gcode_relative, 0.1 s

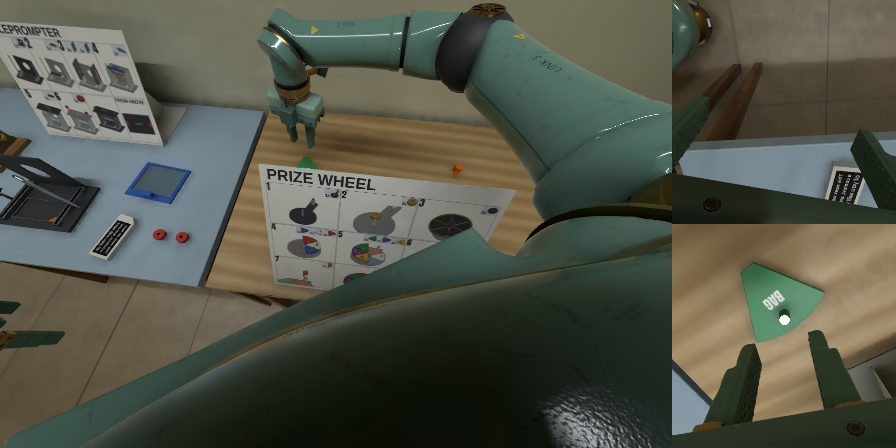R 551 -124 142, 0 0 -100, -75 -66 0, 38. L 352 471 126, 0 0 -100, 74 67 0, 110. Base. Camera 116 -25 568, 39 -17 -90, -40 -91 0

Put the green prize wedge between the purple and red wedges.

T1 G91 G1 X-1.4 Y1.6 Z-20.9 A0.2 B-0.1 C0.4 S37.7
